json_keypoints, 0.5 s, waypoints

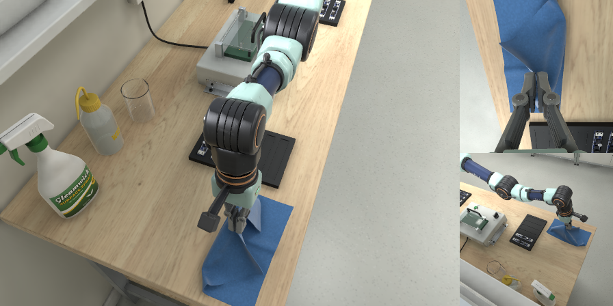R 605 -281 106, 18 0 -98, -49 -87 -9, 2. Base. Camera 875 -313 703, -59 4 -81, 9 100 -1
{"arm": {"points": [582.9, -280.7, 224.3, 610.0, -271.3, 107.3, 599.5, -290.1, 105.3]}, "base": [0.0, 0.0, 0.000]}

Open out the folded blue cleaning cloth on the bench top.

{"arm": {"points": [528.4, -388.1, 223.2, 558.7, -362.5, 109.5, 549.6, -379.7, 105.0]}, "base": [0.1, 0.2, 0.000]}
